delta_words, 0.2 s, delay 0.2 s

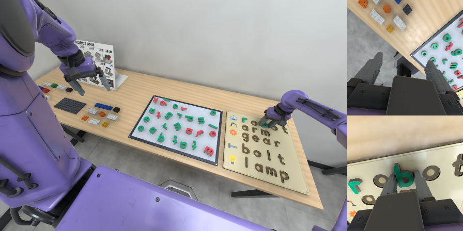R 544 587 362, 0 100 0, 95 0 -31, 40. L -337 335 382, 0 100 0, 96 0 28, 94. Base. Camera 604, 0 81 59, 100 0 0

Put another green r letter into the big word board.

R left 12 up 25 away 2 cw 1 L right 0 B500500500
